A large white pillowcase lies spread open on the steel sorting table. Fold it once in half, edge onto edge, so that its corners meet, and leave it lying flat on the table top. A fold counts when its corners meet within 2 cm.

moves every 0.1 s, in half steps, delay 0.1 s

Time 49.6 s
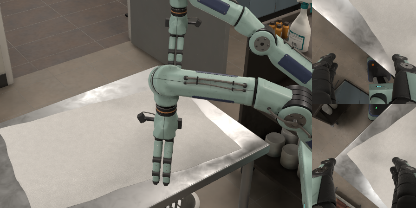C535 R522748693500600500483500401152t500408677i515590678m485590678e597722674 L507759552500600500517500599153t500592677i515409678m485409678e594702537

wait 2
Re510486502
Re515472505
Re520466506
R500500500e520464506 Le503484497
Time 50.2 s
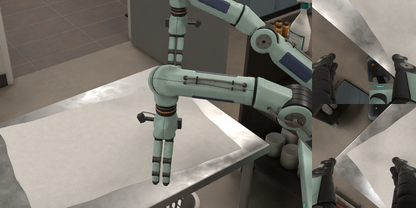C535 R522748693500600500483500401152t500408677i515590678m485590678e600717675 L507759552500600500517500599153t500592677i515409678m485409678e594700537

Re521462508 L500502500e502480496
Re519458509 Le502476496
R500500500e521456511 Le503472494
Re521454511 Le503470494
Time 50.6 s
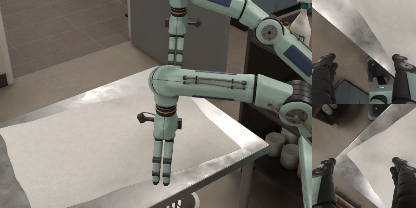C535 R522749693500600500483500401152t500408677i515590678m485590678e603711676 L507759552500600500517500599153t500592677i515409678m485409678e595697537

Re518452511 Le502468496
Re518452511 Le500464494
Re517450512 Le500462494
Re514450512 Le500460494
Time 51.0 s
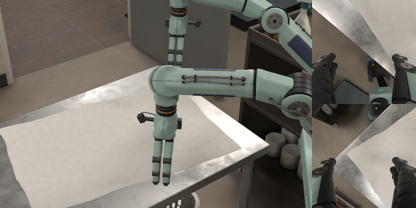C535 R522749693500600500483500401152t500408677i515590678m485590678e606701678 L507759552500600500517500599153t500592677i515409678m485409678e595690536

Re512450510 Le499460496
Re511452512 Le499460496
Re510454510 Le497460497
Re507454510 Le497462497
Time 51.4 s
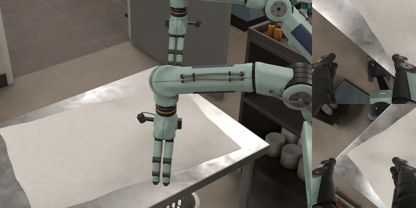C535 R522749693500600500483500401152t500408677i515590678m485590678e609691680 L507759552500600500517500599153t500592677i515409678m485409678e594682535

Re507456510 Le496462496
Re505458509 Le494462497
Re503458509 Le494464497
Re503460509 Le493464498
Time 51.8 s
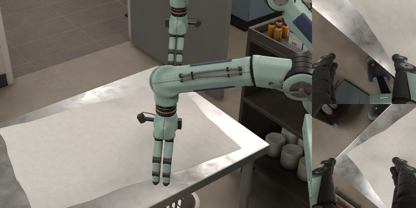C535 R522749693500600500483500401152t500408677i515590678m485590678e610680682 L507759552500600500517500599153t500592677i515409678m485409678e593672534

Re501460507 Le493464498
Re501460507 Le493464498
Re500462508 Le492464500
Re498462507 Le492466500
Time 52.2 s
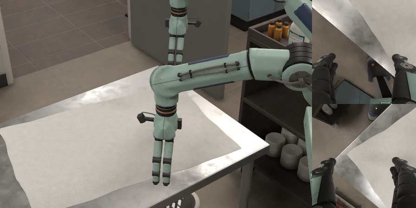C535 R522749693500600500483500401152t500408677i515590678m485590678e610672684 L507759552500600500517500599153t500592677i515409678m485409678e591665534

Re497464506 Le492466500
Re497464506 Le492466500
Re497464506 Le489468500
Re495464507 Le489468500
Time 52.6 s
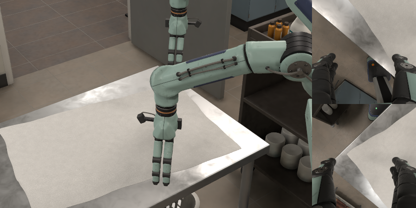C535 R522749693500600500483500401152t500408677i515590678m485590678e609666685 L508759552500600500517500599153t500592677i515409678m485409678e589660534

Re495466507 Le489468500
R500498500e495468507 L500498500e490470501
Re496474504 Le493476501
Re497480503 Le494482500
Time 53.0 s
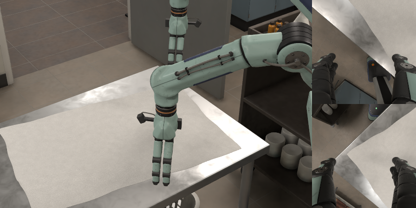C535 R522749693500600500483500401152t500408677i515590678m485590678e608658686 L507759552500600500517500599153t500592677i515409678m485409678e586652535

Re497484503 Le496486498
hold
Re499490501 Le497490500
hold
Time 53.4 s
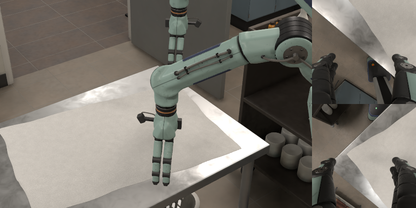C535 R522749693500600500483500401152t500408677i515590678m485590678e607656687 L507759552500600500517500599153t500592677i515409678m485409678e585650535

R500496500 L500496500
hold
L500498500
hold
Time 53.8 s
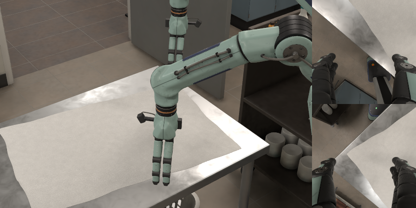C535 R522748693500600500483500401152t500408677i515590678m485590678e607655687 L507759552500600500517500599153t500592677i515409678m485409678e585649535

hold
R498506504500506500500t500502500i500498500m500498500 L514504512500506500500t500497500i500503500m500503500
R498512507500512500500t500506500i500494500m500494500 L527510524500512500500t500494500i500506500m500506500
R500520511500516500500t500509500i500491500m500491500 L541516538500516500500t500491500i500509500m500509500
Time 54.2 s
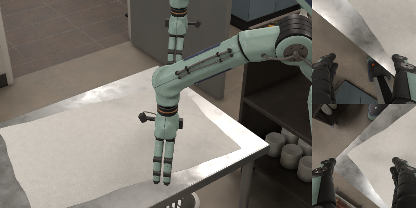C535 R522750694500600500479500402152t500411677i515587678m485587678e607655687 L510760554500600500521500598153t500589677i515413678m485413678e586648535

R499526517500520500500t500510500i500490500m500490500 L549522550500520500500t500490500i500510500m500510500
R501534518500526500500t500510500i500490500m500490500 L560524562500526500500t500490500i500510500m500510500
R501538518500528500500t500508500i500490500m500490500 L567522569500528500500t500492500i500510500m500510500
R499538520500528500500t500506499i500490499m500490499 L571520571500530500500t500494500i500511500m500511500
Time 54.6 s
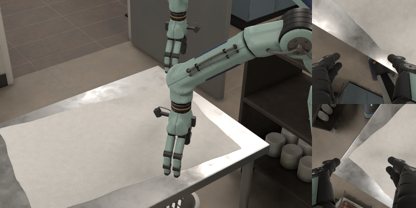C535 R522757697500600500462500408129t500423677i515574679m485574679e605658688 L522765567500600500538500593129t500577677i515425678m485425678e590645538

R498538521500530500500t500506499i500490499m500490499 L572522569500530500500t500494500i500511500m500511500
R496538523501530501500t500506500i500489500m500489500 L571526565500530500500t500494500i500511500m500511500
R495536521501530501500t500507500i500489500m500489500 L570528566501530499500t500493500i500511500m500511500
R496534520499530501500t500508500i500489500m500489500 L570526569501530499500t500493500i500511500m500511500
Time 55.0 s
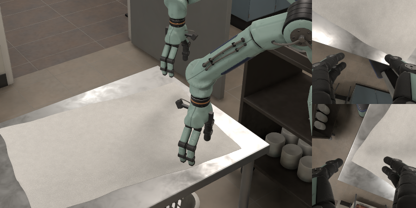C535 R521764701500600500445500417111t500430677i515563678m485563678e603661689 L536769579499600500555501583111t500570677i515437678m485437678e593642542

R498536521500530500500t500509500i500489500m500489500 L569526572500530500500t500492500i500511500m500511500
R498536521500530500500t500509500i500489500m500489500 L568526573500530500500t500491500i500511500m500511500
R499536520501528501500t500509500i500488500m500488500 L568526571500528500500t500491500i500512500m500512500
R501536521501528501500t500509500i500488500m500488500 L571528568501528499500t500491500i500512500m500512500
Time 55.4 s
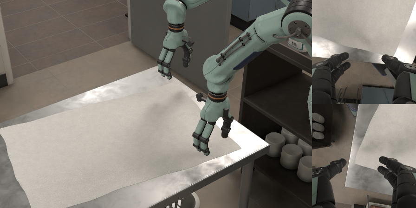C535 R520771706501600500428500431088t500440677i515550678m485550678e600665690 L550775594499600500572501569088t500561677i515450678m485450678e594641550

R499536520500528500500t500509500i500488500m500488500 L572528566501530499500t500491500i500512500m500512500
R498536518500526500500t500509500i500495500m500495500 L566524562500528500500t500491500i500505500m500505500e498504542
R498532515500524500500t500510500i500495500m500495500 L554520556500524500500t500491500i500505500m500505500e500506538
R498522513501520501500t500510500i500497500m500497500 L542514543501518499500t500490500i500503500m500503500
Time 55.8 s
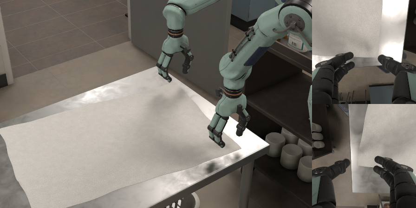C535 R520780710501600500414501449064t500452677i515539678m485539678e597670691 L566781610500600500586501551065t500548677i515461678m485461678e595642562

R498518507501514501500t500511500 L531512531501514499500t500489500
Rt500505499i500494499m500494499 L518506516t500497499i500504499m500504499
R500502500499502501500t500501500i500499500m500499500 L507502505500502500500t500491498i500509498m500509498
Rt500502500 Lt500497500i500501500m500501500
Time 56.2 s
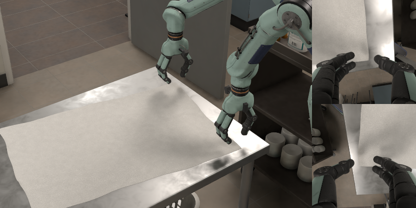C535 R520782711500600500411500454051t500461676i515534678m485534678e596672691 L570783614500600500589500546053t500540677i515465678m485465678e596643565

R501498501500500500500t500506500i500497500m500497500 Lt500495499i500501500m500501500
R500500500t500513497i500492498m500492498 Lt500500501i500496501m500496501
R500502500t500501500i500501500m500501500 L499502499
R500510500t500497501 L497510500
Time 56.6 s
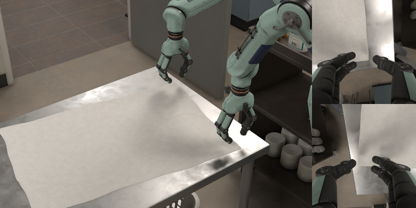C535 R520782711500600500411500454039t500469675i515530677m485530677e596672692 L570783614500600500589500546047t500536676i515467678m485467678e596643565

R503520500 L496520501
R500528500 L494528503i500499500m500499500
R500532500501500499500 L497530503
R499530499t500499500 L499528501
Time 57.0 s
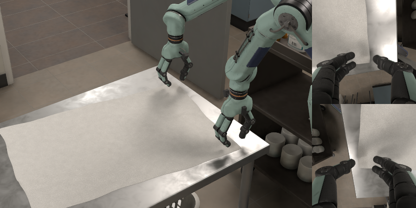C535 R520788712500600500411500455049t500464677i515535678m485535678e595675692 L569788614500600500589500546049t500537677i515465678m485465678e593646568

R500524497 L499522501500500500500
R501516499 L500516500
R503510500 L499508499
hold
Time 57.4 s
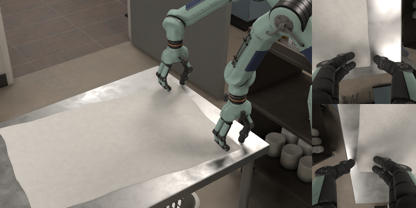C535 R520791711500600501411501454050t500463677i515535678m485535678e594677692 L569792614500600500589500546049t500537677i515465678m485465678e592648570

L501504501
R501502504 L507504507m500499500
R503502509500498500500 L512504513500498500500
R508502514500496500500 L522504523500496500500t500501499i500499500
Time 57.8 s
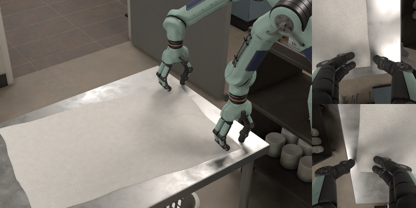C535 R520792712500600501411500454050t500463677i515535678m485535678e594677693 L570792615500600500589500546049t500536677i515465678m485464678e593648572

R511502517500494500500 L527504529500494500500
R511504520500494500500 L534504534500494497500t500502500
R512504525501494499500 L535504535500494497500
R512504525501492499500i500500501m500500501 L537504537501492499500t500500501i500500501
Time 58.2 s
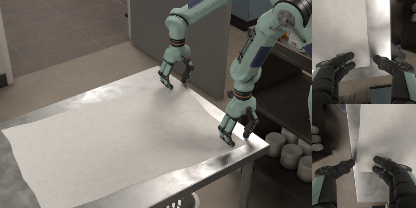C535 R523792716500600500413500450050t500463677i515536678m485535678e596676695 L576792622500600500587500550051t500537676i515464678m485464678e596648578

R513504523500492497500 L538502538500492500500
R513504523499492499500 L537502537500494497500
R513504523501494499500 L534504537500494497500
R512504522501494499500 L533504532501494499500i500501500m500501500
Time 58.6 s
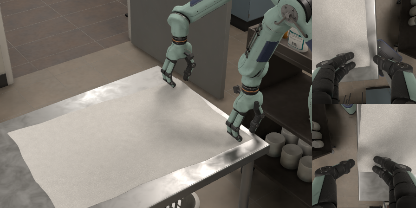C535 R525791720500600500416500446050t500463677i515536678m485536678e597676697 L583791629500600500584500554051t500537677i515463678m485464678e600648583

R511504517501494499500 L531502531501494499500i500502500
R511504517 L526502525500494497500
R507504513500496497500 L519502521
R504504507i500499500 L511502512
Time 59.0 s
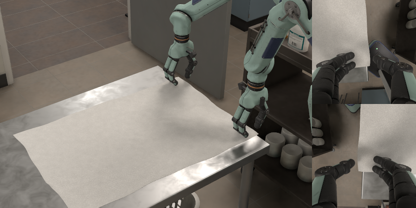C535 R527791724500600500418500443050t500463677i515536679m485536679e599675699 L588792635500600500582500557050t500537677i515464678m485464678e604648588

Rm500500499
hold
hold
L501502499500500500500
hold
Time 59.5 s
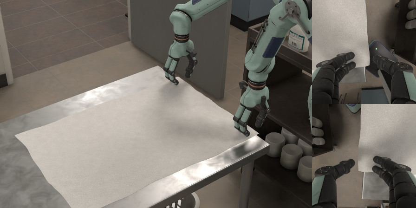C535 R527791724500600500418500443050t500463677i515535678m485536678e599676700 L589792636500600500582500557050t500537677i515464678m485464678e605648589

R501504501 L504502502
R503502503i500500499 L506502503
L506502503
R501502501 L504502502
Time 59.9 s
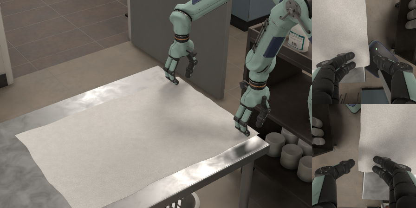C535 R527791724500600500418500443050t500463677i515535678m485536678e599676700 L590792636500600500582500557050t500537677i515465678m485464678e605648590

Rm500500501 L503502500
R501500501500500503500i500500501 L503500500500500500500
R500498503498500504500 L503498500497500503500
R503498506493500510500 L504500502493500510500e525498524
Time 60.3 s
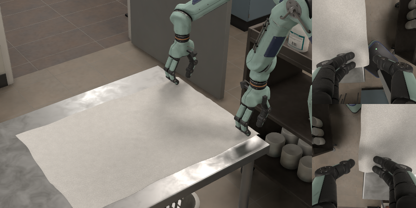C535 R528792725499600500418499442050t500463677i515535678m485536678e600675701 L590792636499600500582501557050t500537677i515465678m485464678e607648591

R504504510487500518500 L507504505487500518500
R511508515482500525500 L513508505482500525500i500499500
R512512516479500530500 L515510508480500529500
R508510514478500532500 L514510506479500530500
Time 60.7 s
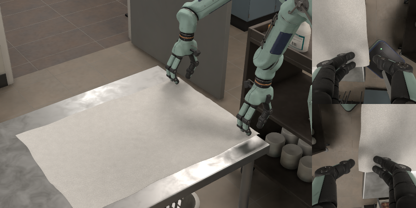C535 R528793727486599490420483443050t500463677i515535678m485536678e609674712 L592793637486598490581518556050t500537677i515465678m485465678e621649603

R505510512478500532500 L511512506478500532500
R503512509478500532500 L508514503478500532500
R501512507478500532500 L506516500478500532500
R500512506478500532500 L503514497478500532500
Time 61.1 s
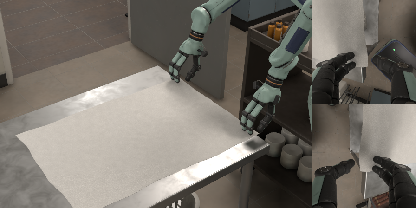C535 R529795728465590476426457448050t500463677i515535678m485536678e622679727 L593795637465590475574543552050t500537677i515464678m485465678e643657619

R500514503478500532500 L500512497478500532500
R497512503478500529500 L499510499480500529500
R493510501481500526500 L497510494485502525500
R487504495488502519500 L493504490489502518500
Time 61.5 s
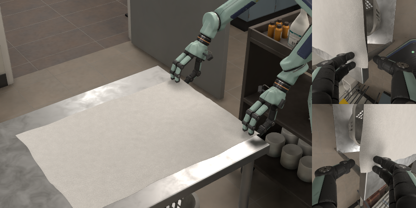C535 R528797729448577463437436456050t500463677i515535678m485536678e634692739 L593797637447576462562565544050t500537677i515464678m485465678e659669628

R486498491494502511500 L489498488493500510500
R486490488 L486490488
R490486493499500501500 L489486491
R493478495 L496480496
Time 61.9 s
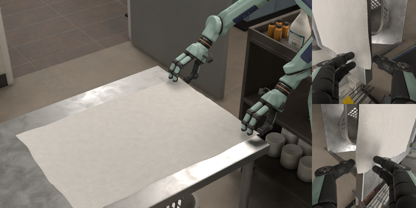C535 R525797727442571460442430459050t500463677i515535678m485536678e636695741 L590797635442571459558571541050t500537677i515464678m485465678e661671629

R497474497 L499474499
R499472496 L499472501
R500472497 L497474500
R500478497 L499478499
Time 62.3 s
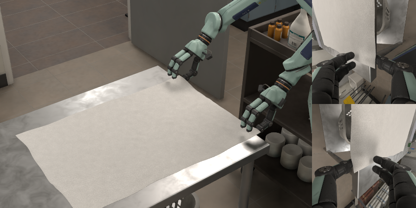C535 R524791726442571460442430459050t500463677i515535678m485536678e636690740 L590791634442571460558570541050t500537677i515464678m485465678e661666626

R499484499 L499484499
R499490499 L499490499
R499496499
L500498500
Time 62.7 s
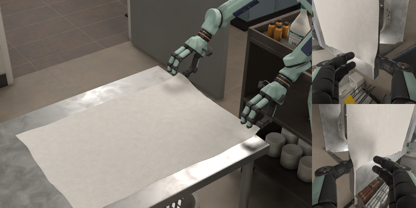C535 R524788726442571460442430459050t500463677i515535678m485536678e637688739 L589788634442571459558570541050t500537677i515464678m485465678e661664625

R500500500
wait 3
Rt500504500i500496500m500496500 Lt500496500i500504500m500503500
Rt500505500i500495500m500494500 Lt500494500i500505500m500505500
Rt500505500i500494500 Lt500494500i500505500
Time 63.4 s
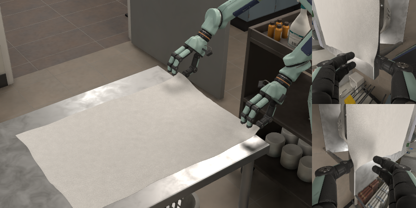C535 R524788726442571460442430459047t500465677i515533678m485534678e637688739 L589788634442571459558571541047t500535677i515466678m485466678e661664625

Rt500505500i500494500m500494500 Lt500494500i500505500m500505500
Rt500505500i500494500m500494500 Lt500494500i500505500m500505500
Rt500505500i500494500m500494500 Lt500494500i500505500
Rt500505500i500494500m500494500 Lt500494500i500505500m500505500
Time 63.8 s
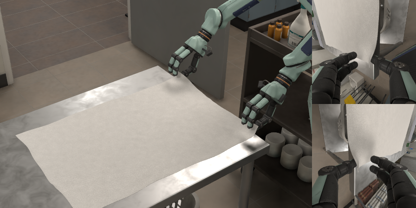C535 R524788726442571460442430459032t500472677i515526678m485526678e637689739 L589788634442571459558571541032t500527677i515473678m485472678e661664625

Rt500505500i500494500m500494500 Lt500499499i500505500m500504500
Rt500505500i500494500m500494500 Lt500500499i500505500m500504500
Rt500500499i500494500m500494500 Li500505500m500504500
Ri500494500m500494500 Li500505500m500504500
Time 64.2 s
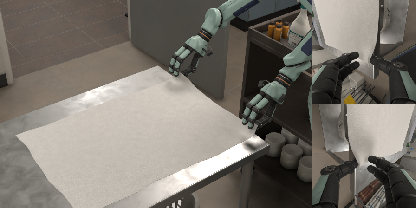C535 R525788726442571460442430459023t500475677i515520678m485520678e637688739 L589788634442571459558570541027t500526676i515478678m485476678e661664625

Ri500494500m500494500 Li500505500m500504500
Ri500494500m500494500 Li500505500m500504500
Rt500499501i500494500m500494500 Li500505500m500504500
Ri500494500m500494500 Li500505500m500504500
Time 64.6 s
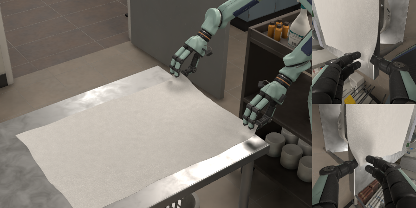C535 R524788726442571460442430459016t500474676i515512678m485512679e637688739 L589788634442571459558571541021t500527676i515484678m485482678e661664625

Ri500494499m500494499 Li500505500m500504500
Rt500499500i500494499m500494499 Li500505500m500504500
Ri500494500m500494500 Li500505500m500505500
Rt500504499i500498499m500498499 Li500505500m500505500
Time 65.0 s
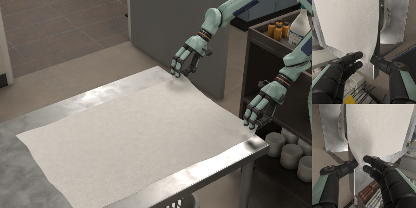C535 R524788726442571460442430459010t500473677i515505678m485505678e637688739 L589788634442571459558571541016t500526676i515490678m485486678e661664625

Rt500512497i500494497m500494497 Li500505500m500505500
Rt500521493i500488493m500488493 Li500506500m500505500
Rt500523490i500485492m500484492 Lm500505500
Rt500495503i500503503m500502503 Lm500505500
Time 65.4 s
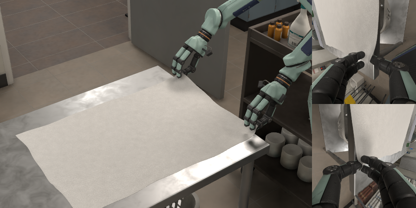C535 R524788726442571460442430459000t500484674i515499675m485500675e637689739 L589788634442571459558571541010t500526676i515496678m485492678e661664625

Rt500502500i500500501m500499500 Lm500505500
Rt500511496i500494497m500493496 Lt500497500i500503499m500502499
Rt500521490i500485492m500485492 Lt500490497i500508496m500506497
Lt500498500i500501500m500502500
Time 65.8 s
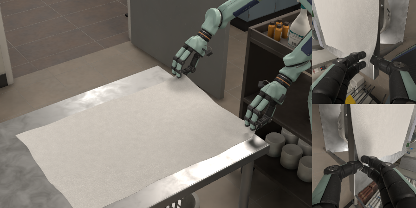C535 R524788726442571460442430459000t500485674i515499676m485501676e637689739 L589788634442571459558571541003t500523676i515499677m485497677e661664625

Lt500497501i500498501
Rt500518492 Lt500499502
Lt500497501
Lt500495500
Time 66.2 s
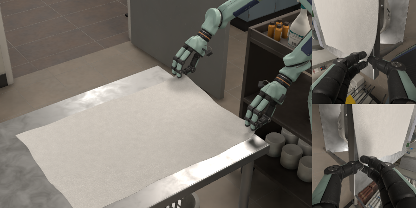C535 R524788726442571460442430459000t500485674i515499676m485500676e637689739 L589788634442571459558571541000t500520677i515498678m485498678e661664625

Lt500494500
Rt500518491 Lt500494500
Lt500495500
Lt500494500
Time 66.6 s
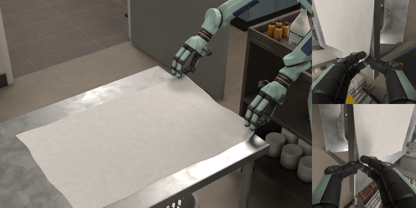C535 R524788726442571460442430459000t500486674i515499676m485501676e637689739 L589788634442571459558571541000t500514677i515497678m485497678e661664625

Lt500494500
Lt500493499
Lt500492496i500506497m500505497
Lt500484492i500513494m500513494
Lt500476487i500520490m500519490
Lt500475486i500520489m500520490
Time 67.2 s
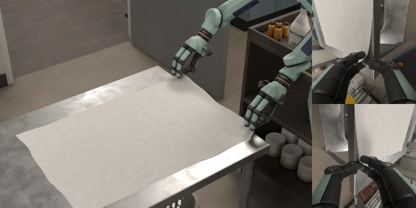C535 R524788726442571460442430459000t500486674i515499676m485501676e637689739 L589788634442571459558571541000t500510677i515497678m485497678e661664625

Lt500476487i500519490
hold
hold
hold
R499496499 L501496499
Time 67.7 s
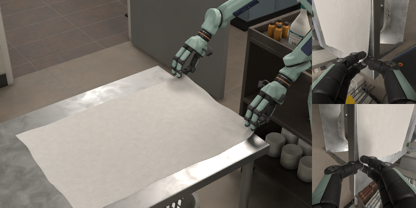C535 R524788726442571460442430459000t500486674i515499676m485501676e637689739 L589788634442571459558571541000t500509676i515497678m485498678e661664625

R499492499 L501492499
R500484500 L499486499
R501478499 L499480499
R500468500 L499470499
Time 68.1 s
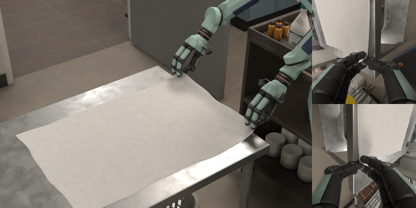C535 R524785726442571460442430459000t500486674i515499676m485501676e637686739 L589785634442571459558571541000t500509676i515497678m485498678e661662624

R500458500 L500460500
R500446500 L500446500
R500438500 L503436500
R500436500 L501434499
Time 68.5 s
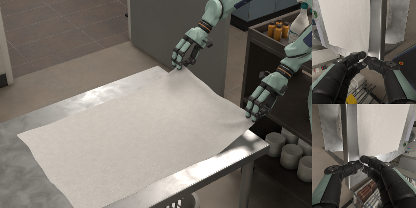C535 R524774726442571460442430459000t500486674i515499676m485501676e639679736 L589774634442571460558570541000t500509676i515497678m485498678e662655618

R499440501 L499438499
R499450501 L499448499
R500462500 L499462501
R500478500 L500480500
